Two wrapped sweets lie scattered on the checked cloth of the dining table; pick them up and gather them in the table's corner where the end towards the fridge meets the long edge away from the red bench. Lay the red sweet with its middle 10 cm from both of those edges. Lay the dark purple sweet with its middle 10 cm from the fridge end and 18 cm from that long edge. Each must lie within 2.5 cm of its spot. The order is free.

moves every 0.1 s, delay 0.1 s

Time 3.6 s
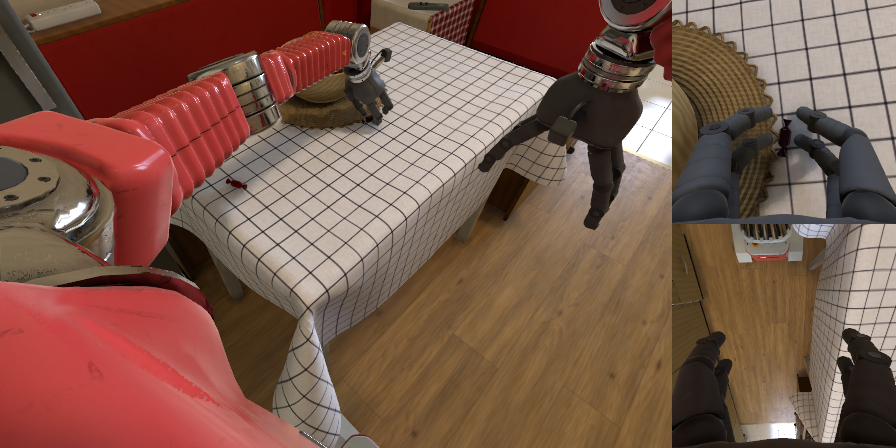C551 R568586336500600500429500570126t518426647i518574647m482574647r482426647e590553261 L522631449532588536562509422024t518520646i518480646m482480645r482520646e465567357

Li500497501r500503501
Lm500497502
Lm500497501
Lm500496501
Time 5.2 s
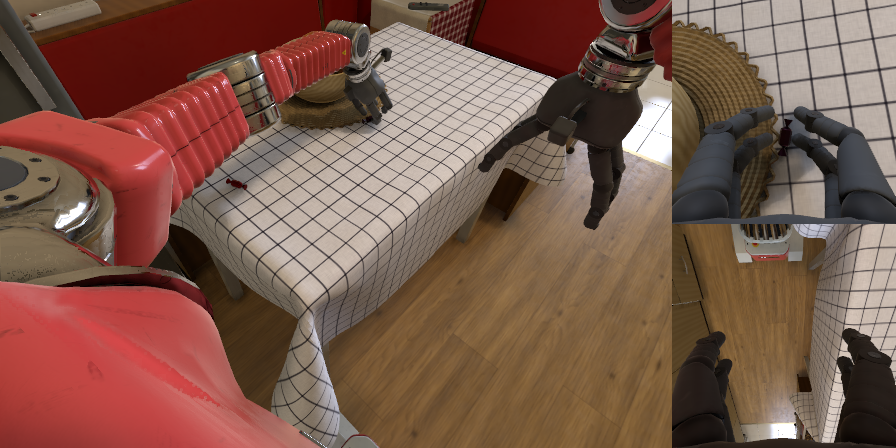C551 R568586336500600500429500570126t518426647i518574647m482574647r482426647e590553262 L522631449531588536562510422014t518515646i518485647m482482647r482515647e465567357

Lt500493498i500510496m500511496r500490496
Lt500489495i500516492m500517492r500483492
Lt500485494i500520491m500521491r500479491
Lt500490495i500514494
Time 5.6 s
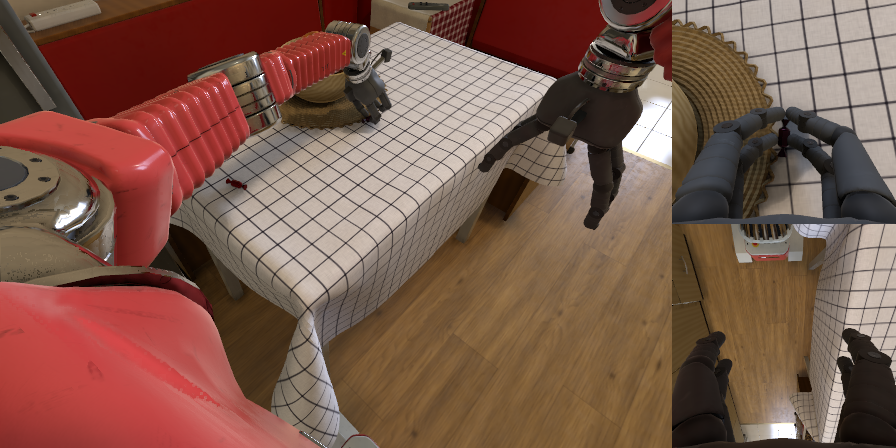C551 R568586336500600500429500570126t518426647i518574647m482574647r482426647e590553261 L522632449532588536562509422000t518507644i518496642m482486646r482511645e465567356

Lt500492496i500511495
hold
hold
hold
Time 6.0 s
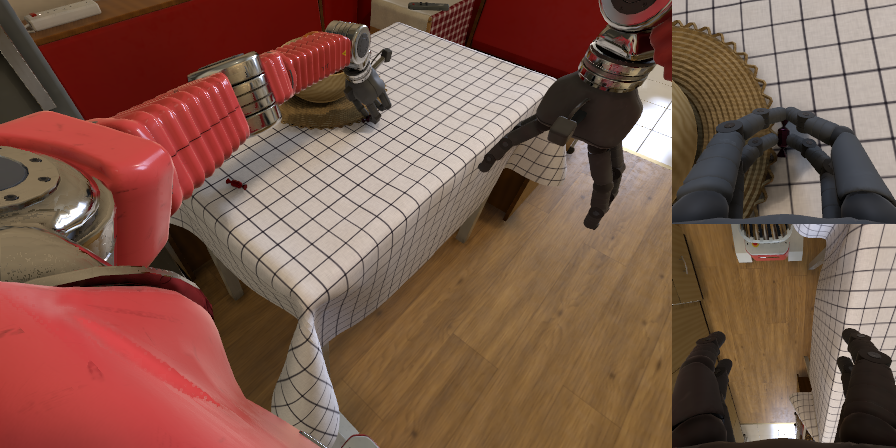C551 R568586336500600500429500570126t518426647i518574647m482574647r482426647e590553261 L522632449532588536562509422000t518507644i518496643m482486646r482511645e465567356

hold
hold
hold
hold
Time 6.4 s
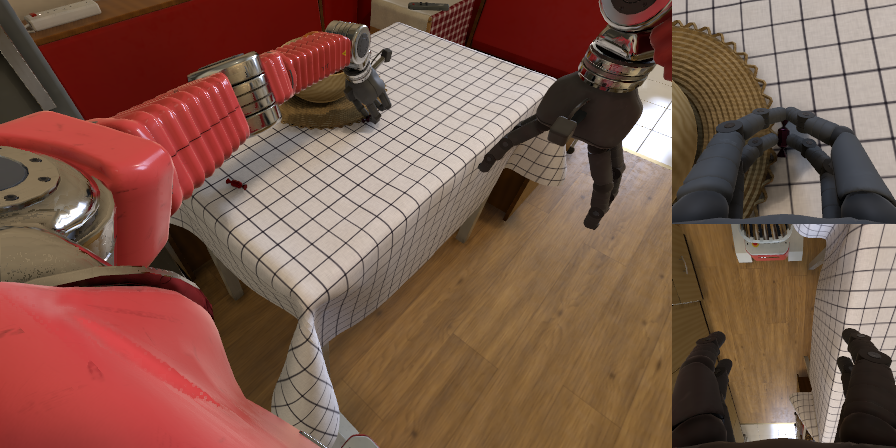C551 R568586336500600500429500570126t518426647i518574647m482574647r482426647e590553261 L522632449532588536562509422000t518507644i518496643m482486646r482511645e465567356

hold
hold
hold
hold
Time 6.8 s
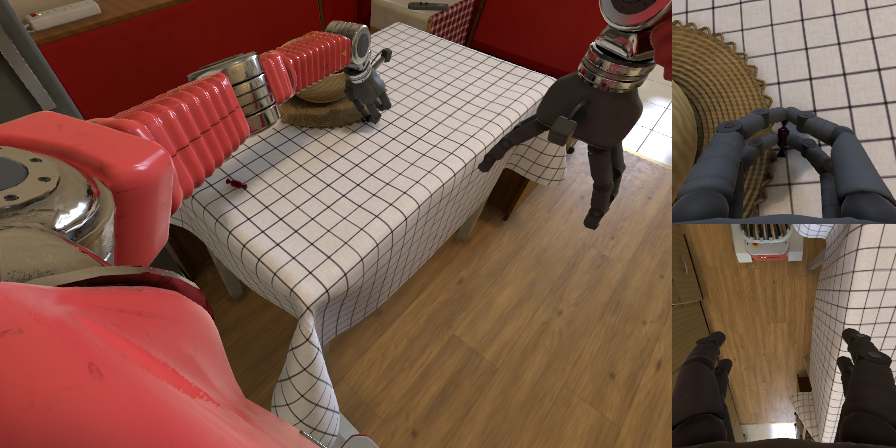C551 R568586336500600500429500570126t518426647i518574647m482574647r482426647e590553261 L522632449532588536562509422000t518507644i518496643m482486646r482511645e465567356

hold
hold
hold
hold
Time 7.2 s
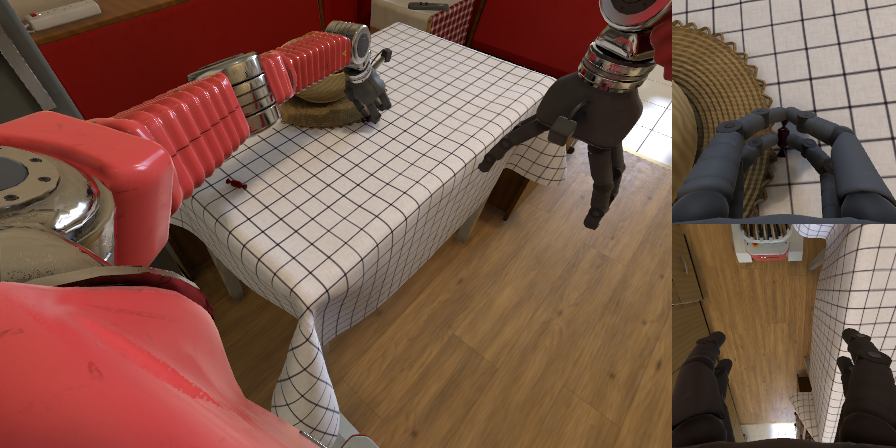C551 R568586336500600500429500570126t518426647i518574647m482574647r482426647e590553261 L522632449532588536562509422000t518507644i518496643m482486646r482511645e465567356

hold
hold
hold
hold
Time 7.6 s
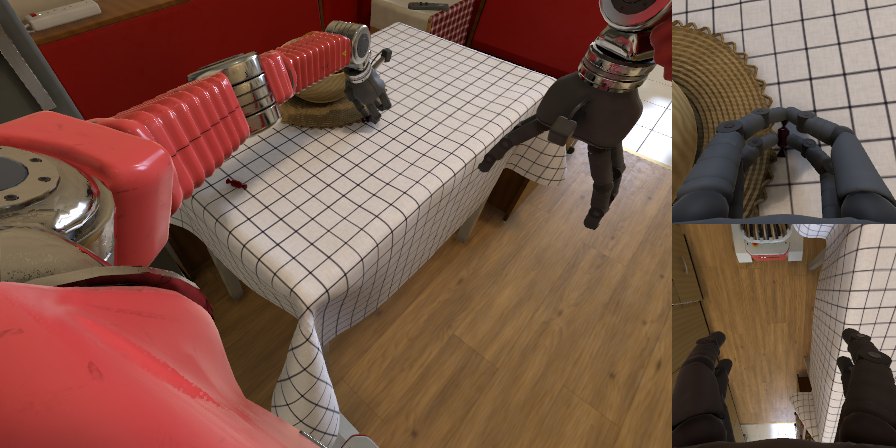C551 R568586336500600500429500570126t518426647i518574647m482574647r482426647e590553261 L522632449532588536562509422000t518507644i518496643m482486646r482511645e465567356

hold
hold
hold
hold
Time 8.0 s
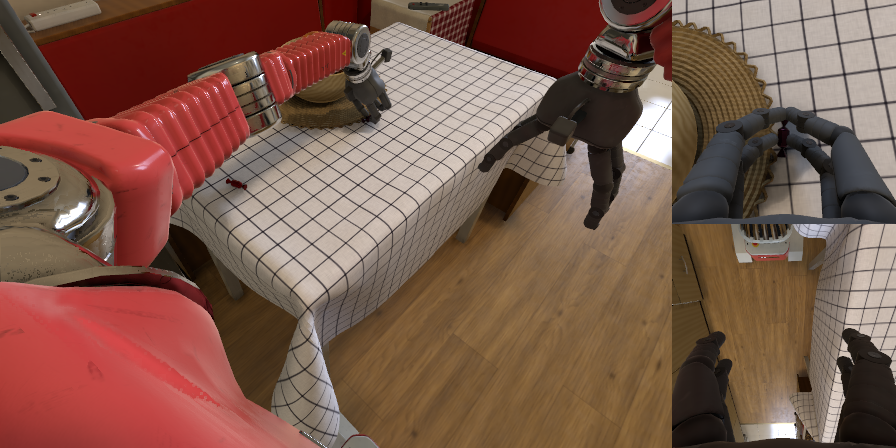C551 R568586336500600500429500570126t518426647i518574647m482574647r482426647e590553261 L522632449532588536562509422000t518507644i518496643m482486646r482511645e465567356

hold
hold
hold
hold
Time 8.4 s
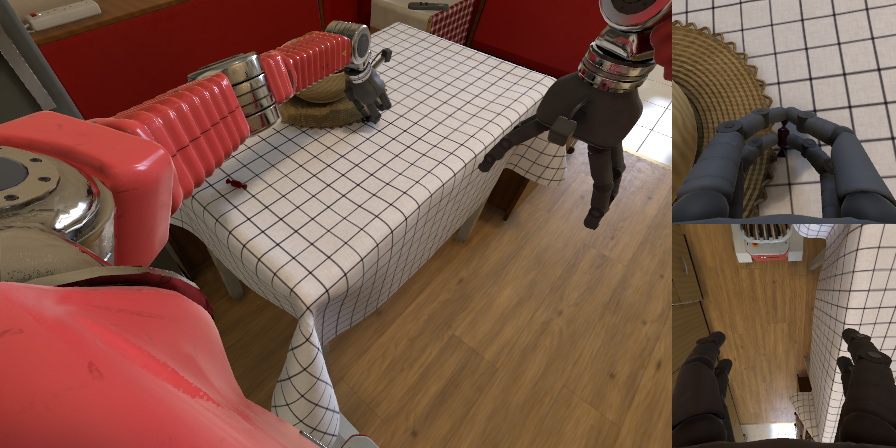C551 R568586336500600500429500570126t518426647i518574647m482574647r482426647e590553261 L522632449532588536562509422000t518507644i518496643m482486646r482511645e465567357

hold
hold
hold
hold
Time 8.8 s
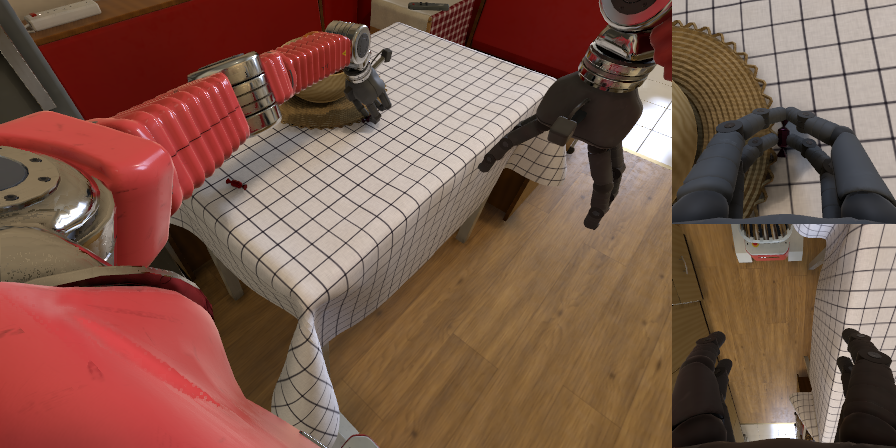C551 R568586336500600500429500570126t518426647i518574647m482574647r482426647e590553261 L522632449532588536562509422000t518507644i518496643m482486646r482511645e465567357

hold
hold
hold
hold
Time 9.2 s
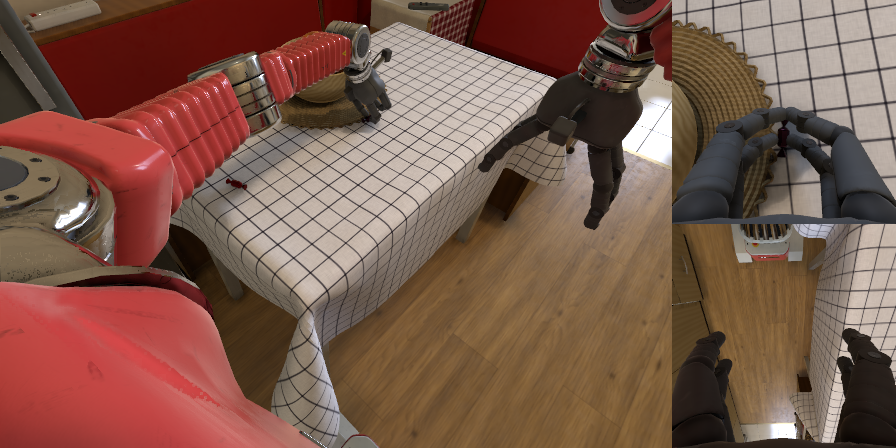C551 R568586336500600500429500570126t518426647i518574647m482574647r482426647e590553261 L522632449532588536562509422000t518507644i518496643m482486646r482511645e465567357

hold
hold
hold
hold
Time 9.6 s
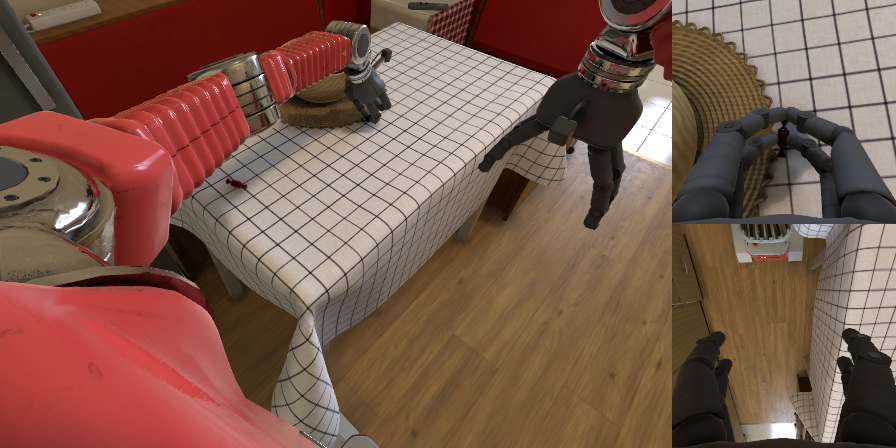C551 R568586336500600500429500570126t518426647i518574647m482574647r482426647e590553261 L522632449532588536562509422000t518507644i518496643m482486646r482511645e465567357

hold
hold
hold
L500495499
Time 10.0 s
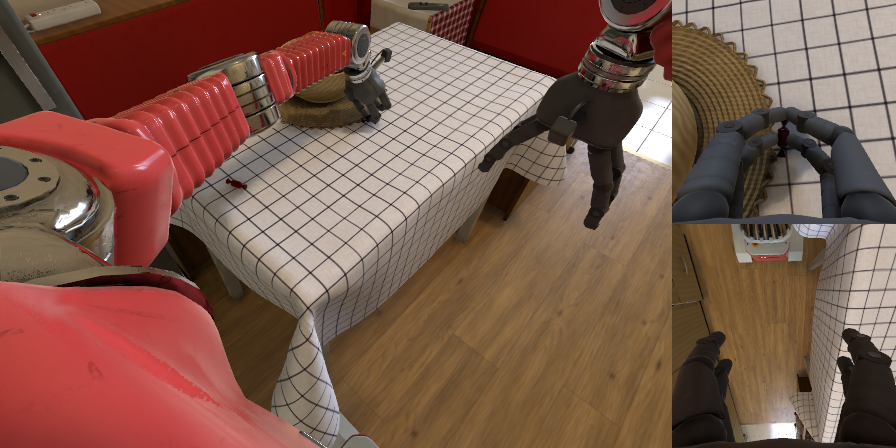C551 R568586336500600500429500570126t518426647i518574647m482574647r482426647e590553261 L522632449532588536562509422000t518507644i518496643m482486646r482511645e465567357

L500489499
L501480496
L501470491
L501471489r500481491
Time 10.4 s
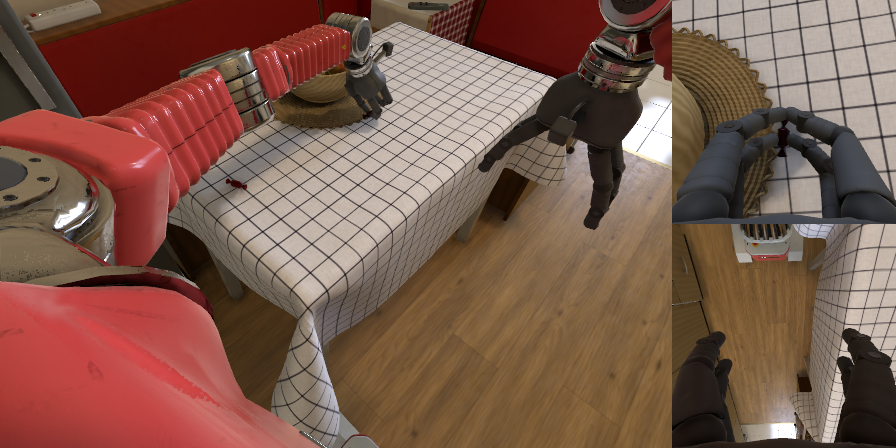C551 R568586336500600500429500570126t518426647i518574647m482574647r482426647e590553261 L523625448532588536562510422000t518507644i518496643m482486646r482511646e459565357

L499482492
L500494497
hold
hold
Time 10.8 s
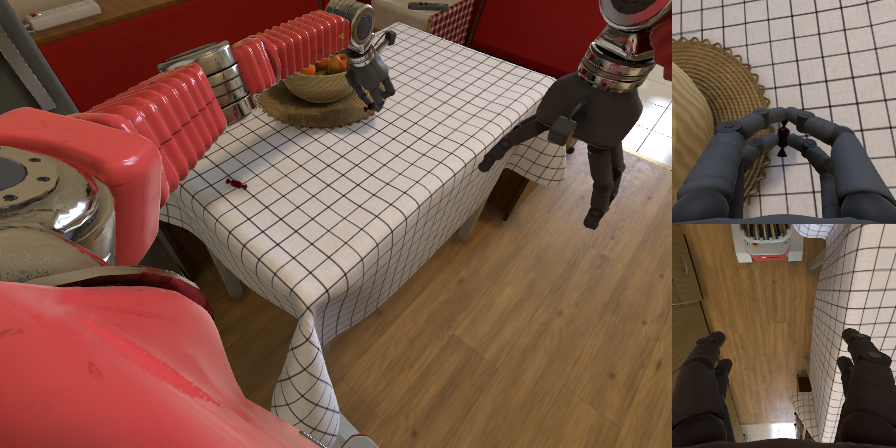C551 R568586336500600500429500570126t518426647i518574647m482574647r482426647e590553261 L523621446531588536562510422000t518507644i518496643m482486646r482511646e456564358

hold
hold
hold
L493498490499502500500
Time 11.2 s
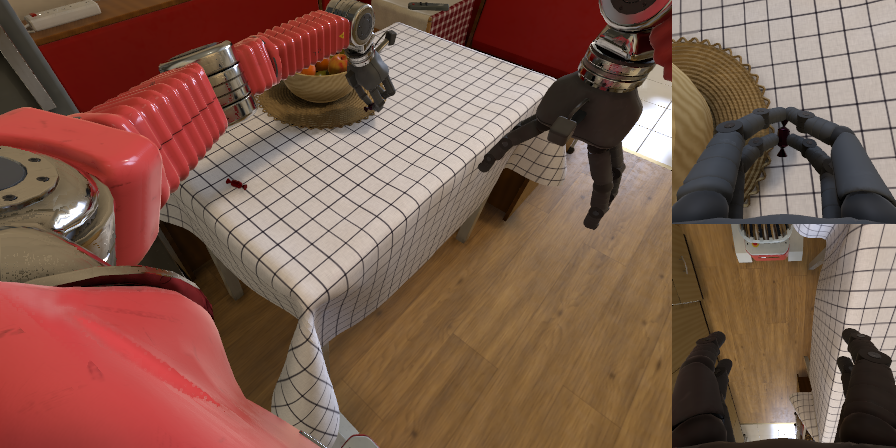C551 R568586336500600500429500570126t518426647i518574647m482574647r482426647e590553261 L523621446532588536562509422000t518507644i518496643m482486646r482511646e456564358

L486498479499504501500
L477498467499507501500
L474498459499509501500
L470496454499512501500
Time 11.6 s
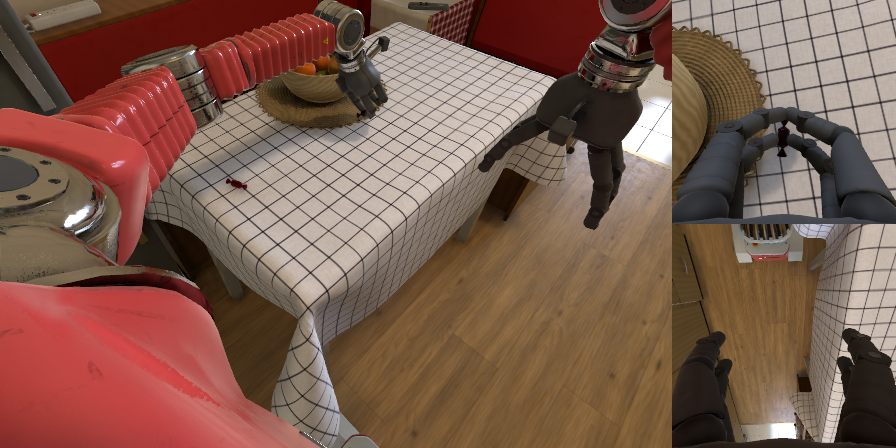C551 R568586336500600500429500570126t518426647i518574647m482574647r482426647e590553261 L516621435533589533555510417000t518507644i518496643m482486646r482511646e439565356

L467496449498516501500
L465495446498518501500
L467496447498519501500
L466495448499520501500
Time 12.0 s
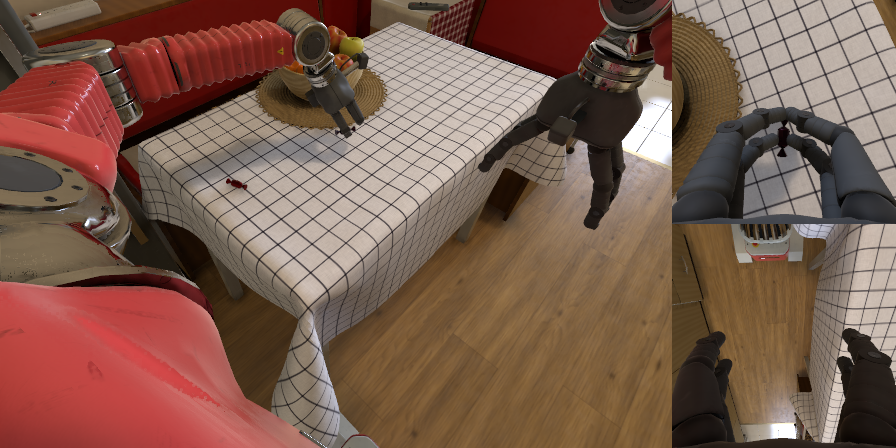C551 R568586336500600500429500570126t518426647i518574647m482574647r482426647e590553261 L504620416538589525538510408000t518507644i518496643m482487646r482511646e421560351

L466494449499520500500
L465494447499520499500
L466496446499519498500
L465497445499518498500
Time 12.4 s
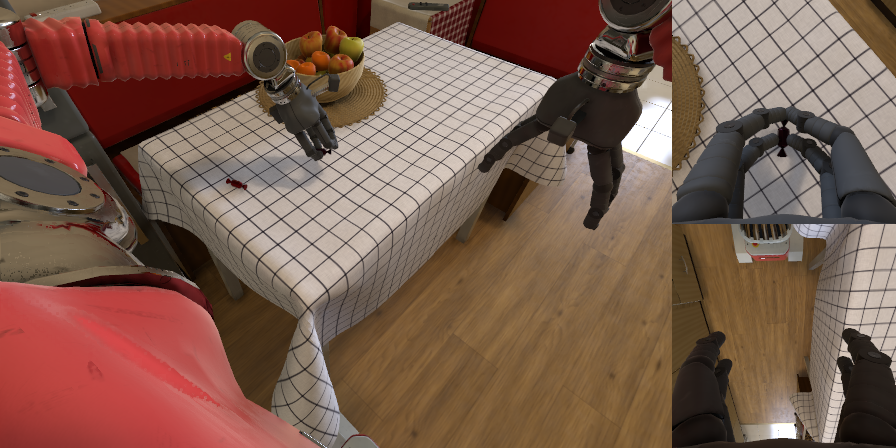C551 R568586336500600500429500570126t518426647i518574647m482574647r482426647e590553262 L491618394543589513511509401000t518507644i518496643m482487646r482511646e402547343

L465498446499517498500
L466504449499515498500
L470512455500511498500e485474479
L479521468500507499500
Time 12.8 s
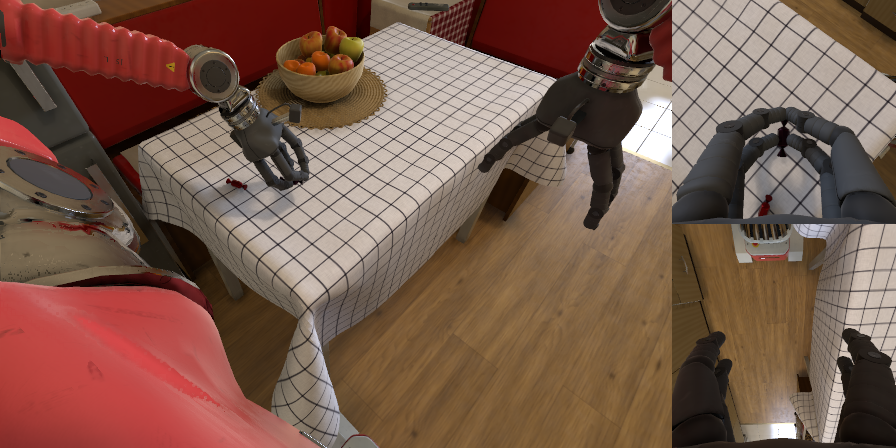C551 R568586336500600500429500570126t518426647i518574647m482574647r482426647e590553262 L478620373547588503490509401000t518507644i518496643m482487646r482511646e391529332

L489526482
L495525492499502500500
L498518497
L499507500
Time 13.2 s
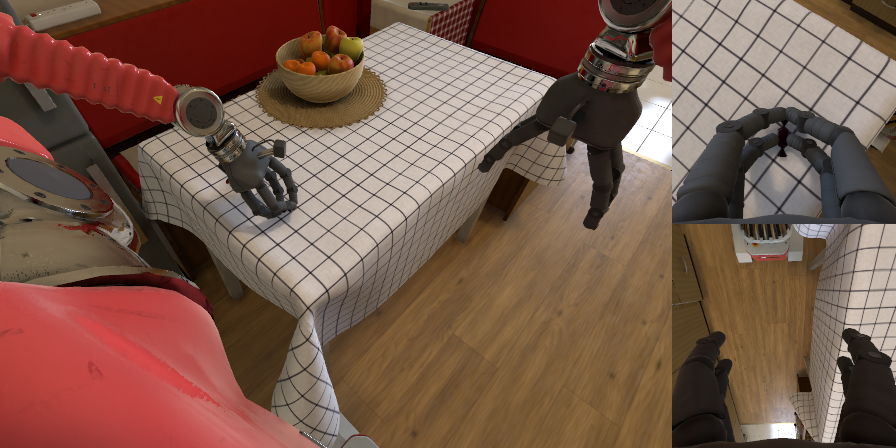C551 R568587336500600500429500570126t518426647i518574647m482574647r482426647e590553261 L473631366548588501485509402000t518507644i518496643m482487646r482511646e389529331

hold
hold
hold
L500500500t500495497i500508496m500516492r500484492
L499501500t500506500i500495500m500504497r500498497
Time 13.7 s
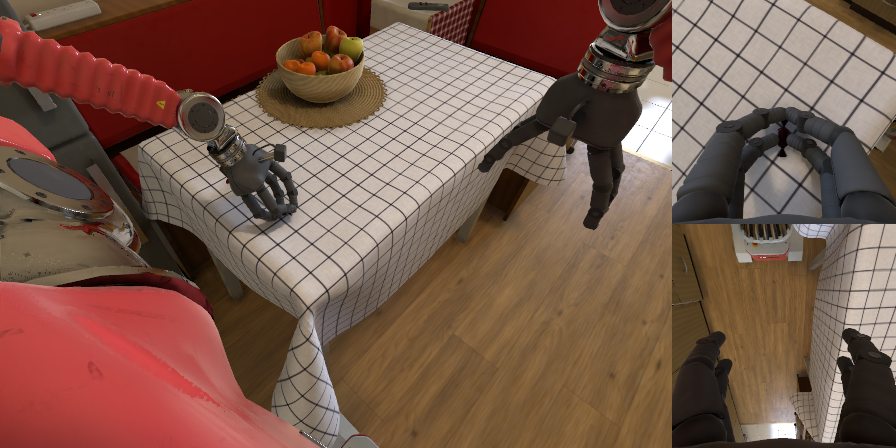C551 R568586336500600500429500570126t518426647i518574647m482574647r482426647e590553261 L473631366547588501485509402000t518507644i518496643m482487646r482511646e390529331

Lt500518502i500480503m500489500r500513500
Lt500521503i500475504m500484501r500518501
L500497500m500482502r500519502
L500495500m500490501r500510501
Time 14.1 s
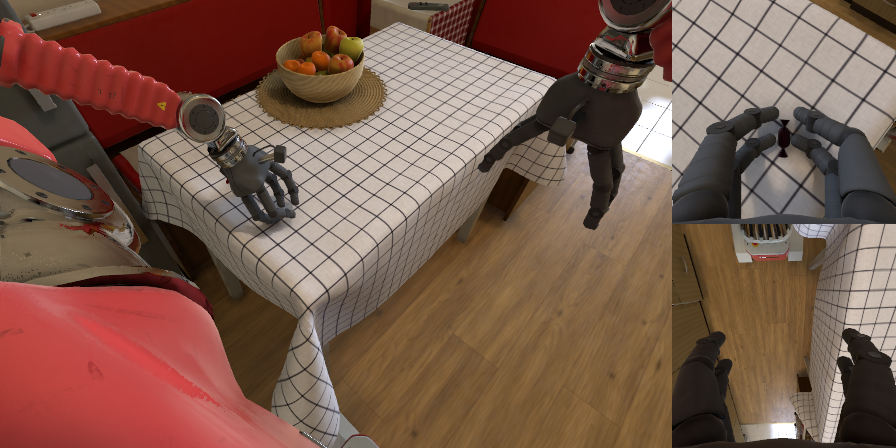C551 R568586336500600500429500570126t518426647i518574647m482574647r482426647e590553261 L473632366547588501485509402024t518522646i518482645m482480645r482520645e390530331

L499489500
L498482500
L496472503500501501500m500501500
L492467507500502503500
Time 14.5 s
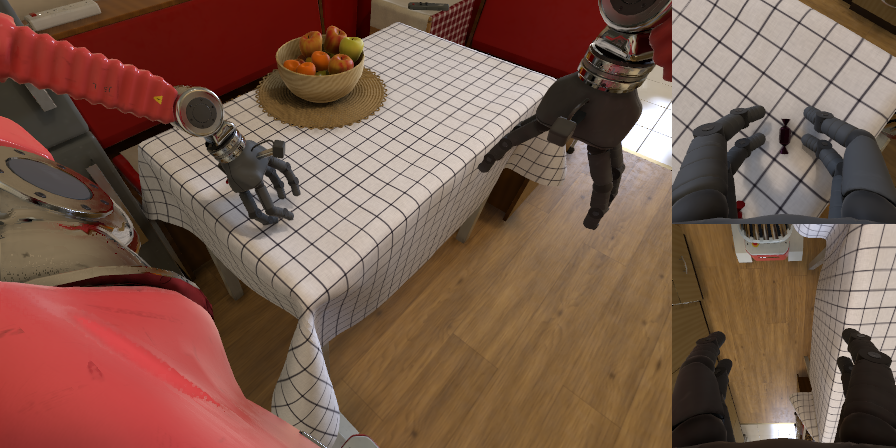C551 R568586336500600500429500570126t518426647i518574647m482574647r482426647e590553261 L473628366547588501485509402042t518529647i518471646m482470646r482530646e389528330

L482470515501505507500
L473478521501508511500
L469489524501509513500
L469498524500509513500
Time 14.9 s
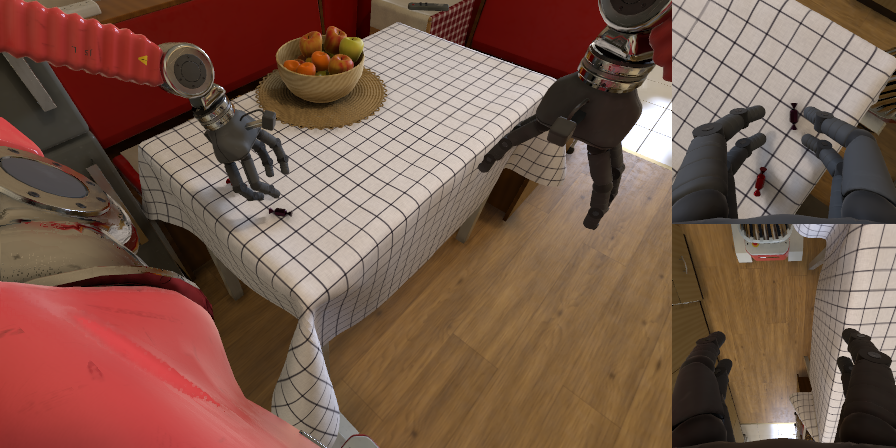C551 R568586336500600500429500570126t518426647i518574647m482574647r482426647e590553262 L466618372539592499478508403042t518529647i518471646m482471646r482530646e387523327

L469504525500510513500
L470505525500509512500
L473504521500507510500
L478503516500504507500
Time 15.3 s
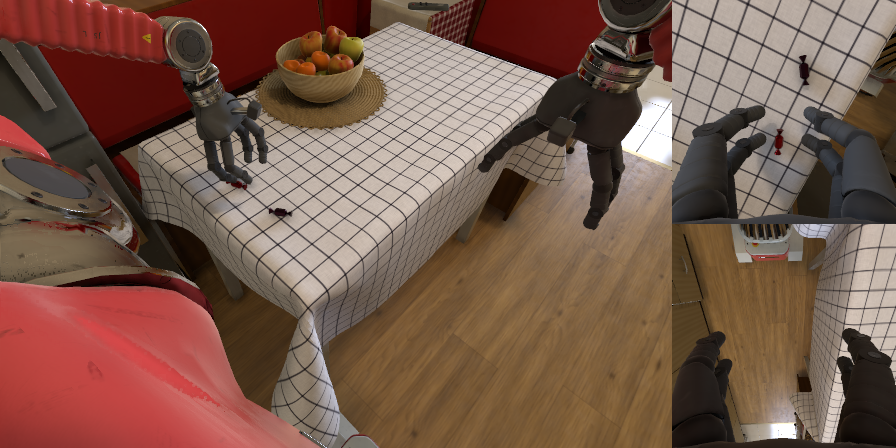C551 R568586336500600500429500570126t518426647i518574647m482574647r482426647e590553261 L451619383520598494463502407042t518529647i518471646m482471646r482530646e390527331

L487501508500502503500
hold
hold
hold
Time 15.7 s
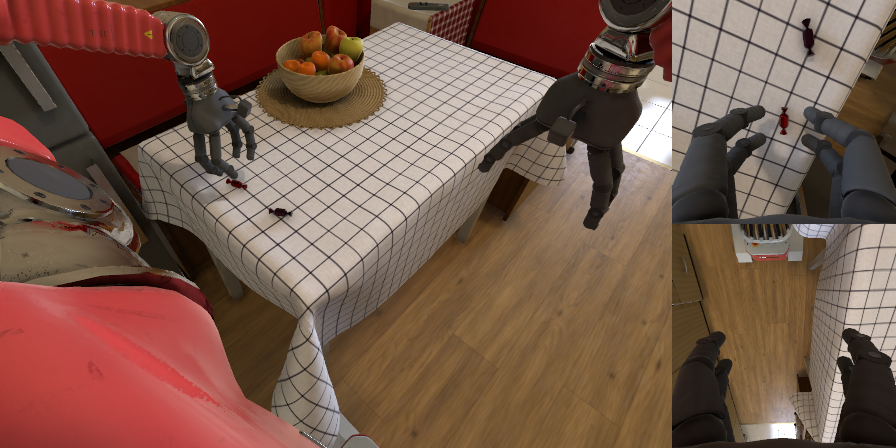C551 R568586336500600500429500570126t518426647i518574647m482574647r482426647e590553261 L447620386516598493460500408042t518529647i518471646m482471646r482530646e390528331

L501508499500501500500t500496500i500503500m500503500r500497500
L503518499500502501500t500494500i500504500m500505500r500495500
L503525499500503501500i500504500
L502525499t500496500i500504500m500505500r500495500
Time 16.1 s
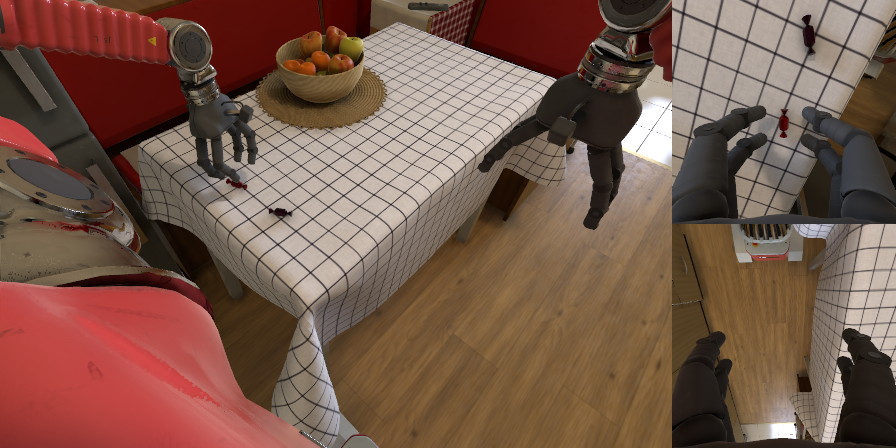C551 R568586336500600500429500570126t518426647i518574647m482574647r482426647e590553261 L448625386515599493459500409035t518525647i518474646m482474646r482527646e392532334

L500520499t500497499
L499513499t500492498i500510498m500510498r500490498
L499506499t500501500i500501500m500501500r500499500
Lt500502501
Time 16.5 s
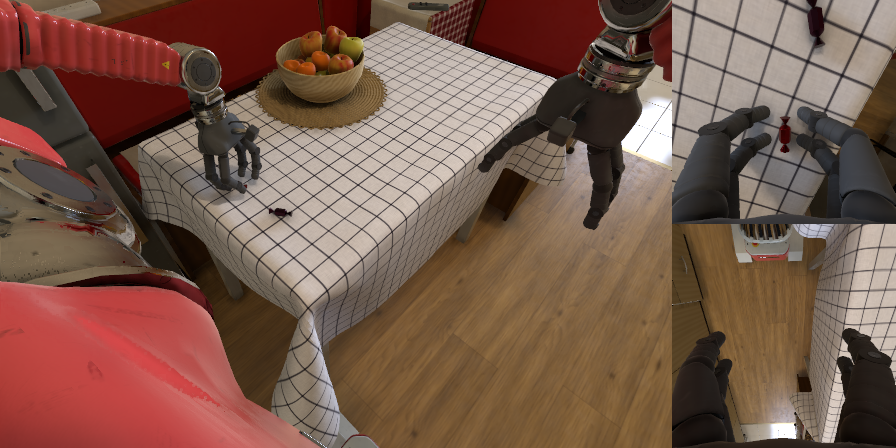C551 R568586336500600500429500570126t518426647i518574647m482574647r482426647e590553261 L448633386515599493457500410023t518519646i518480646m482480646r482520646e393534335

Lt500504501i500497501m500496501r500503501
hold
Lt500498500i500501500m500501500r500499500
Lt500494500i500504500m500505500r500495500
Lt500491500i500508500m500509500r500492500
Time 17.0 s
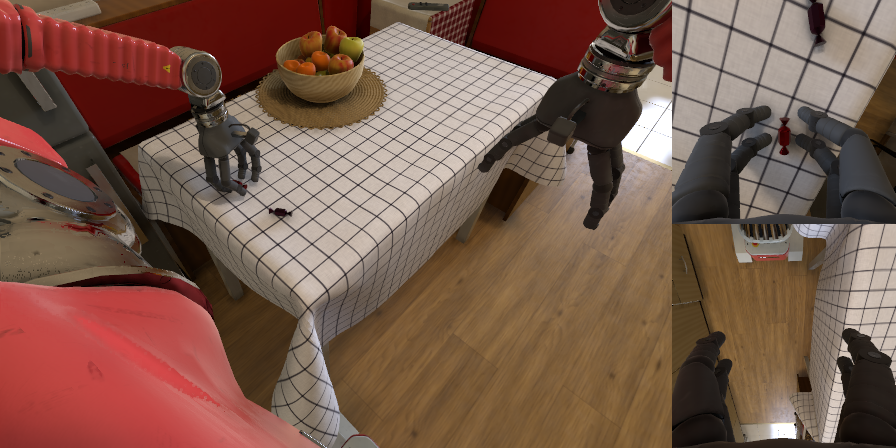C551 R568586336500600500429500570126t518426647i518574647m482574647r482426647e590553261 L448633385515599493457500410027t518521647i518478646m482478646r482522646e393534335

Li500510500m500510500r500489500
Lt500495500i500504500m500505500r500495500
Lt500496500i500505500m500505500r500495500
Lt500498499i500502499m500503499r500497499
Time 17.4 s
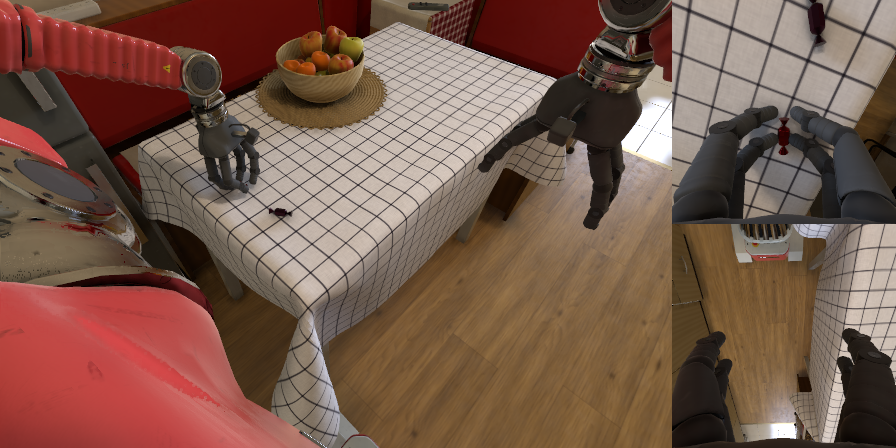C551 R568586336500600500429500570126t518426647i518574647m482574647r482426647e590553261 L448633385515599493457500410010t518513647i518486646m482486647r482514647e393534335

Lt500495498i500509497m500510496r500490496
Lt500490495i500515493m500517492r500483492
Lt500488494i500518491m500521489r500479489
L500497500i500513493r500479490
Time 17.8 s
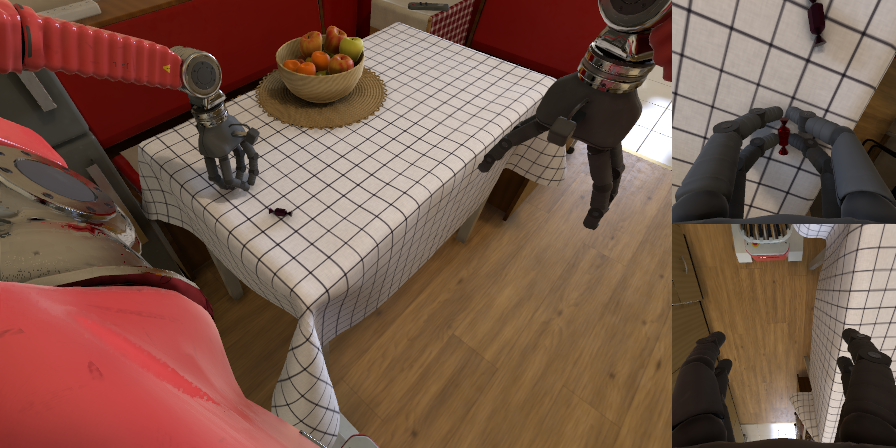C551 R568586336500600500429500570126t518426647i518574647m482574647r482426647e590553261 L448633385515599493457500410000t518508645i518493644m482488646r482513646e393534335

L500492500i500511494m500520490
L500485500i500511495
L499474499
L499468499
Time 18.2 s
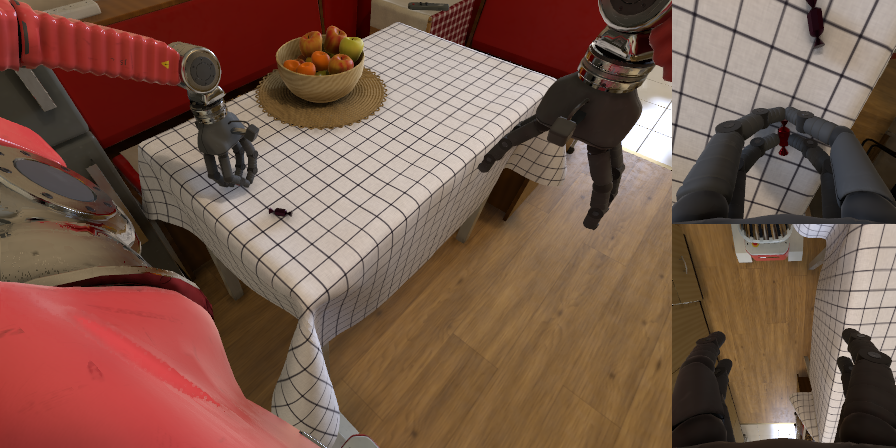C551 R568586336500600500429500570126t518426647i518574647m482574647r482426647e590553261 L448631386515599493457500410000t518506644i518495643m482488646r482512646e392533334

L499475500
hold
hold
hold
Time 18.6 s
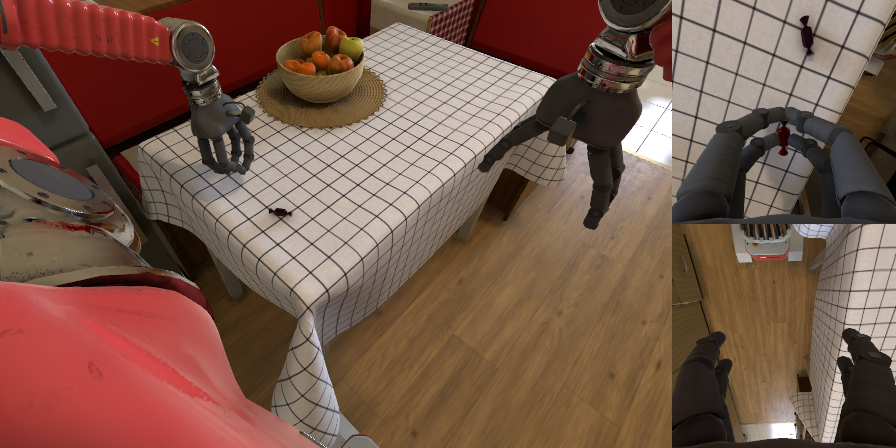C551 R568586336500600500429500570126t518426647i518574647m482574647r482426647e590553262 L448622386515599493457500410000t518506644i518495643m482488646r482512646e391529333

hold
L508497491
L518496483
L528495474
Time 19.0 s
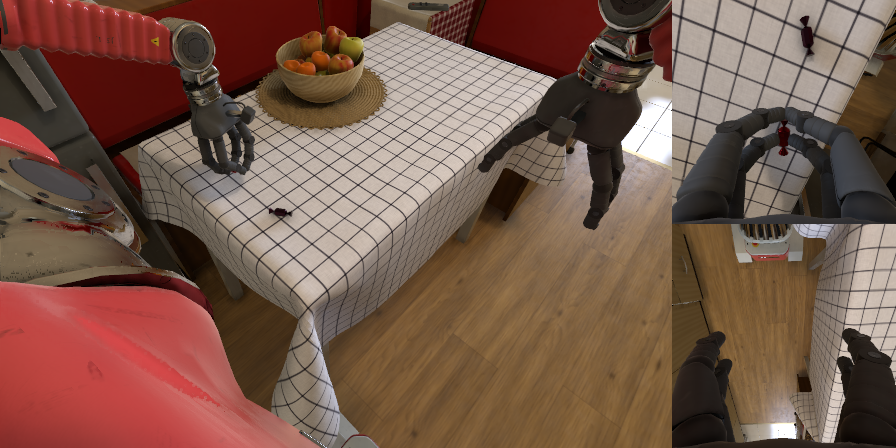C551 R568586336500600500429500570126t518426647i518574647m482574647r482426647e590553261 L449622385515599493458500409000t518506644i518495643m482488646r482512646e391529333

L534495469
L541495464500501499500
L544494462
L546494460
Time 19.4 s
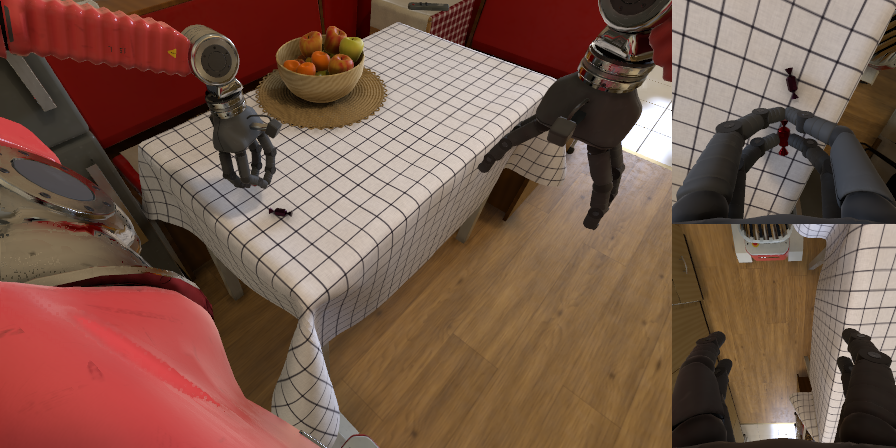C551 R568586336500600500429500570126t518426647i518574647m482574647r482426647e590553261 L465621371515599493457501410000t518506644i518495643m482488646r482512646e392531334

L546496460
L542503464
L538511468
L526520478
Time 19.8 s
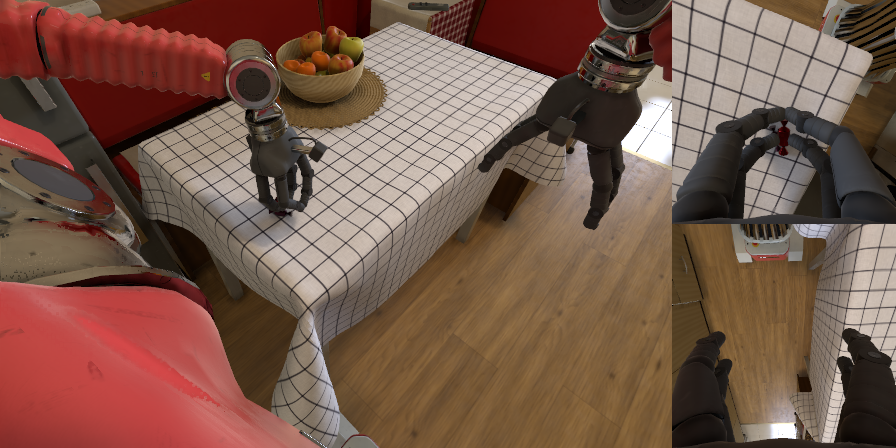C551 R568586336500600500429500570126t518426647i518574647m482574647r482426647e590553262 L481621357515599493457501410000t518506644i518495643m482488646r482512646e396539338

L515526487
L504524495
L500516499
L499508500
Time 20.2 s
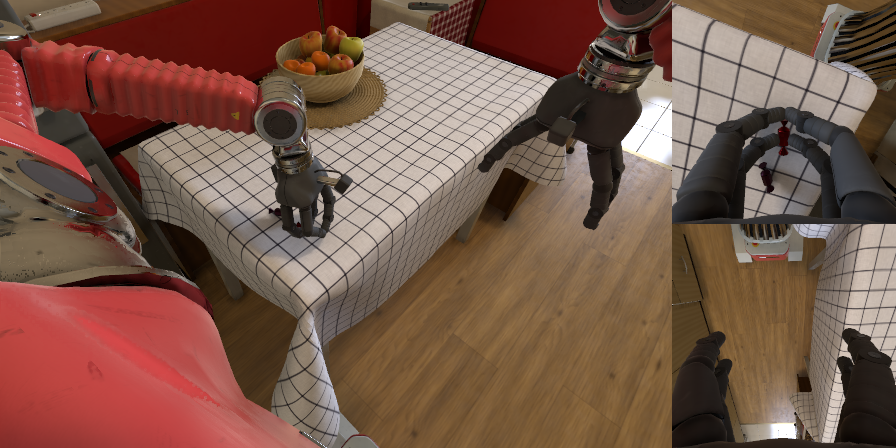C551 R568586336500600500429500570126t518426647i518574647m482574647r482426647e590553261 L489631351515599493457500410000t518506644i518495643m482488646r482512646e401551342

hold
hold
hold
hold
L499499499t500493497i500510495m500519491r500480491
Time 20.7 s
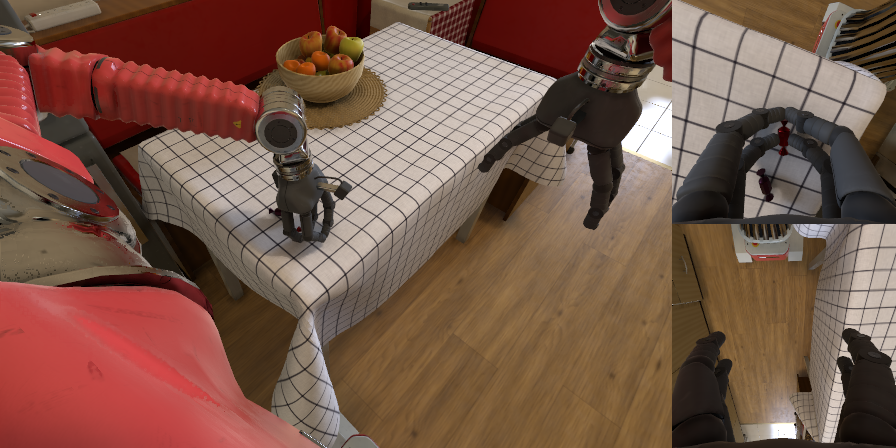C551 R568586336500600500429500570126t518426647i518574647m482574647r482426647e590553261 L488633351516599493457501410000t518506644i518495643m482488646r482512646e401551342

L499501499t500500499i500503498m500511495r500488495
Lt500513502i500487502m500495499r500504499
Lt500522503i500477504m500484501r500516501
L500497500t500520503i500477504m500482501r500518501
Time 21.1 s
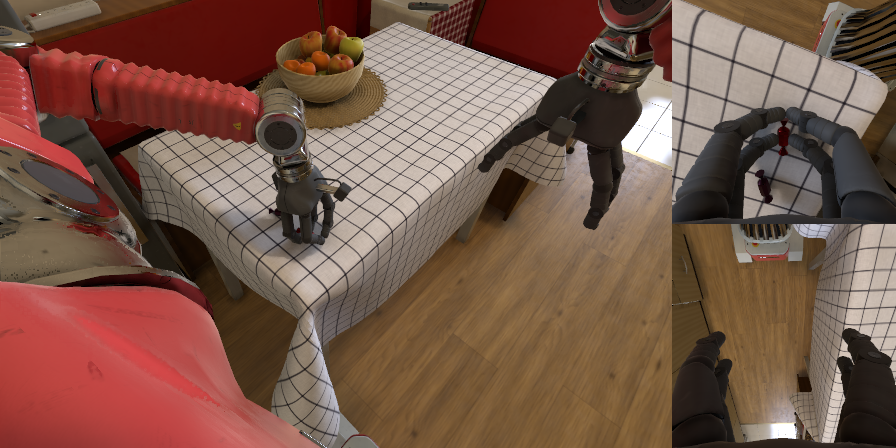C551 R568586336500600500429500570126t518426647i518574647m482574647r482426647e590553261 L488634351515599493457501410006t518513645i518491644m482486645r482514645e401551342

L499495500t500512501i500484502m500485501
L499489500m500493500r500507500
L499481499m500498500r500502500
L497470497
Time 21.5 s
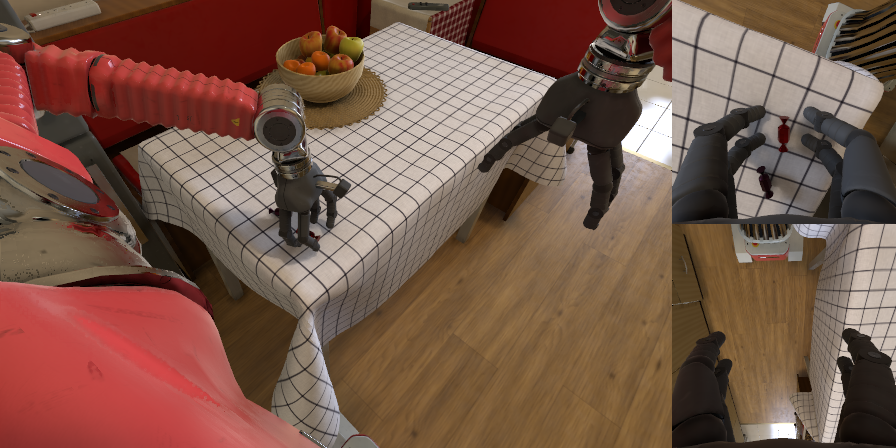C551 R568586336500600500429500570126t518426647i518574647m482574647r482426647e590553261 L488630351516599493457501410042t518529647i518471647m482470646r482530647e401549342

L494462495m500501500
L488457492
L483457489
L482465489e483469484
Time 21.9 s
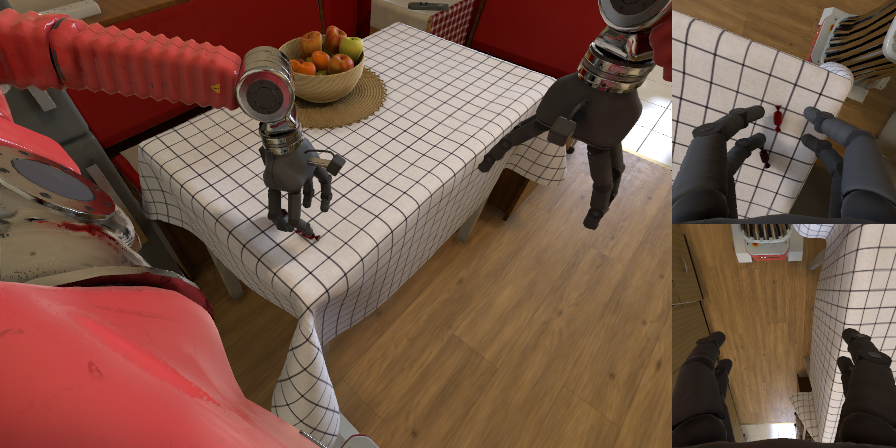C551 R568586336500600500429500570126t518426647i518574647m482574647r482426647e590553261 L484614348516599494457501410043t518529647i518470647m482470646r482530647e396538338

L484476490
L491488494
L496495497
L499498500500500500500
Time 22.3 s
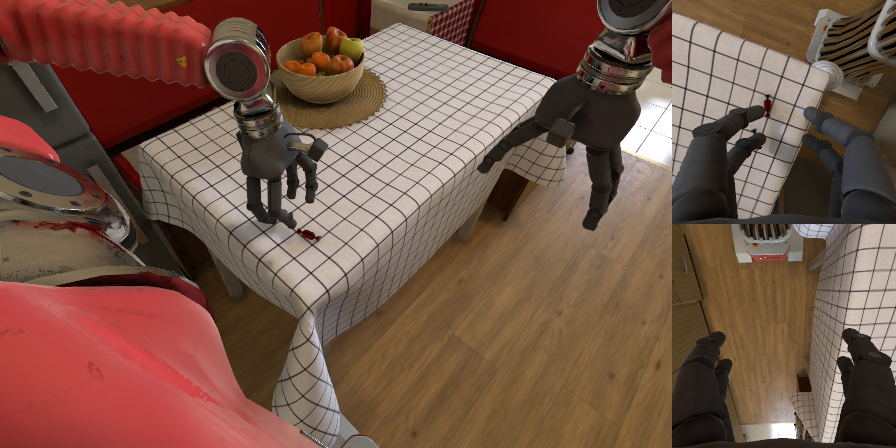C551 R568587336500600500429500570126t518426647i518574647m482574647r482426647e590554261 L480609346516599493457501410043t518529647i518470647m482470646r482530647e392532334

hold
hold
L500498499
hold
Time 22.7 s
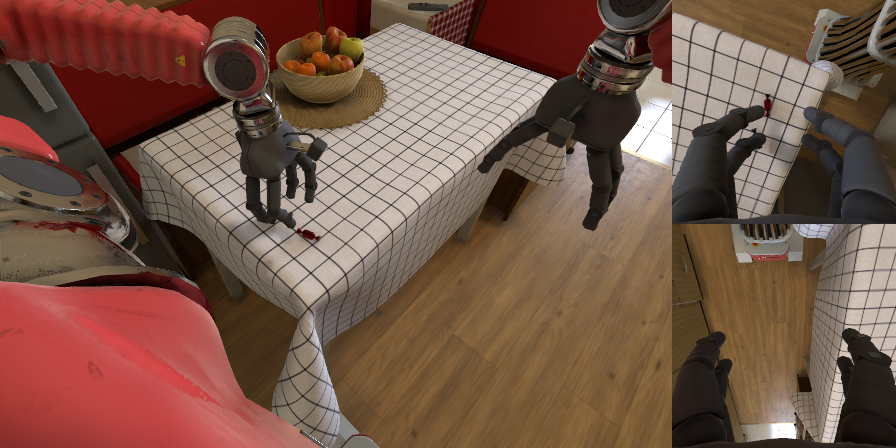C551 R568587336500600500429500570126t518426647i518574647m482574647r482426647e590554261 L480609346516599494457501410043t518529647i518470647m482470646r482530647e392531334

hold
hold
hold
hold
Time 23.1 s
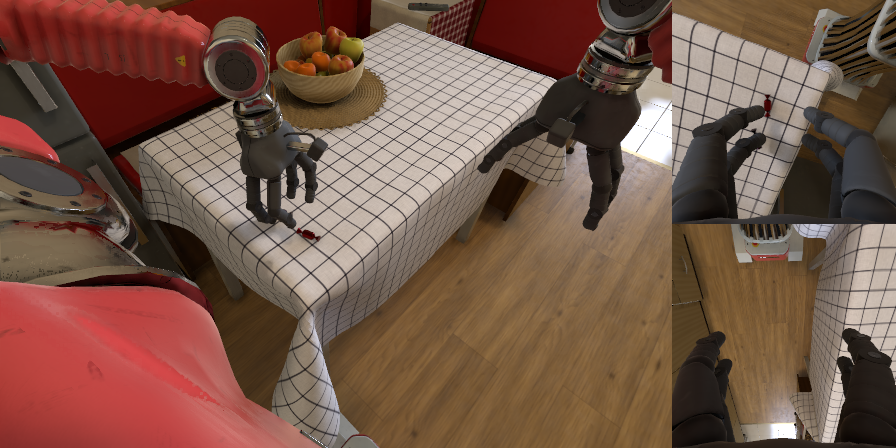C551 R568587336500600500429500570126t518426647i518574647m482574647r482426647e590554261 L480609346516599493457501410043t518529647i518470647m482470646r482530647e392532334

hold
hold
hold
hold
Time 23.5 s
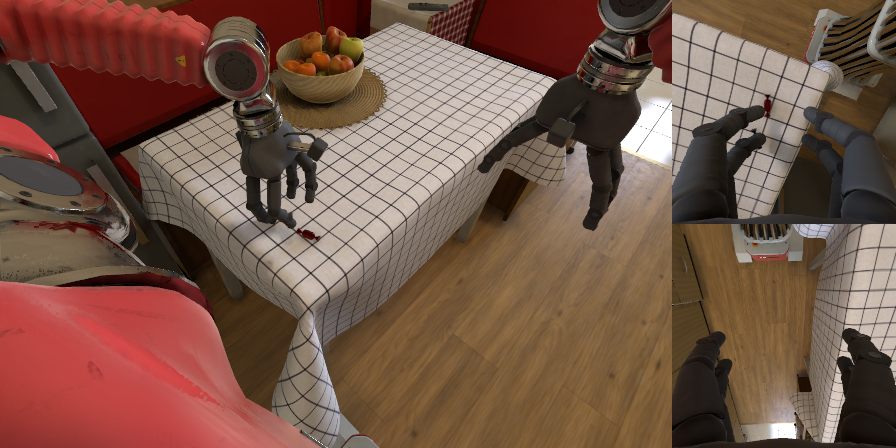C551 R568587336500600500429500570126t518426647i518574647m482574647r482426647e590554261 L480609346516599493457501410043t518529647i518470647m482470646r482530647e392532334

done
